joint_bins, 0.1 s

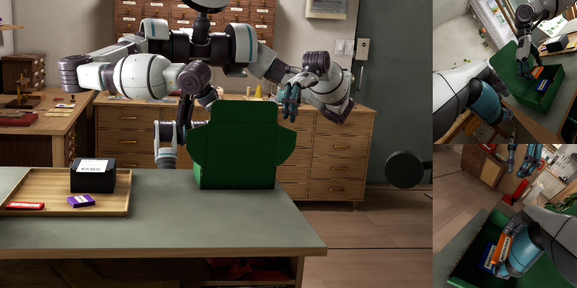R joints 105 41 -78 95 102 -64 -36, 734 -49 971, 0 0 -100, 10 100 0, 75, tips 22 9 153, 30 104 155, 6 104 154. L joints 63 54 -23 125 68 -64 7, 674 185 1066, 26 -23 -94, -70 62 -34, 30, tips 21 -33 153, 30 -83 155, 6 -84 154. Torso joints 435. Base. Camera 2173 -510 1361, -93 27 -24, 27 96 6

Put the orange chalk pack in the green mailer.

127 128 128 128 127 129 128 129 128 128 128 128 128 128 128 128 128 128 128 128 128 128 128 128 64 128 128 128 128 128 128 128 128 128 128 128 128 128
